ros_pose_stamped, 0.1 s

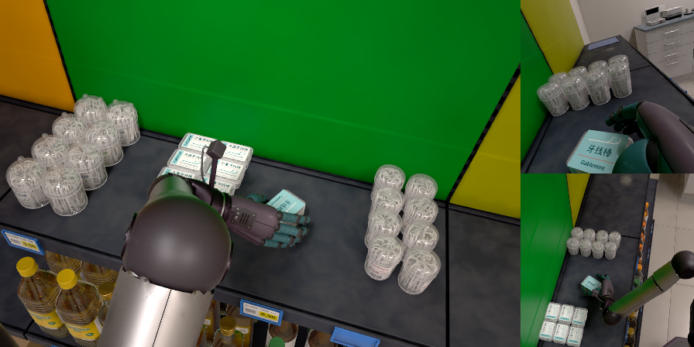R 117 629 42, 34 72 -60, 92 -37 7, 90, tips 15 -6 125, 21 99 126, 4 99 126, -12 100 122, -28 99 105. Camera 197 72 728, -16 67 -72, 96 28 5
pose: {position: {x: 0.1174, y: 0.6287, z: 0.0416}, orientation: {x: -0.734, y: -0.513, z: -0.386, w: 0.222}}
gripper: {position: 0.0897}
thumb: {thumb_x: 0.0150, thumb_y: -0.0058, thumb_z: 0.1245}
index: {index_x: 0.0211, index_y: 0.0989, index_z: 0.1256}
middle: {middle_x: 0.0040, middle_y: 0.0989, middle_z: 0.1255}
ring: {ring_x: -0.0125, ring_y: 0.0997, ring_z: 0.1217}
little: {little_x: -0.0282, little_y: 0.0991, little_z: 0.1045}

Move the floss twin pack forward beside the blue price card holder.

pose: {position: {x: 0.1210, y: 0.6345, z: 0.0389}, orientation: {x: -0.733, y: -0.514, z: -0.386, w: 0.223}}
gripper: {position: 0.0899}
thumb: {thumb_x: 0.0152, thumb_y: -0.0061, thumb_z: 0.1245}
middle: {middle_x: 0.0040, middle_y: 0.0987, middle_z: 0.1256}
ring: {ring_x: -0.0125, ring_y: 0.0995, ring_z: 0.1217}
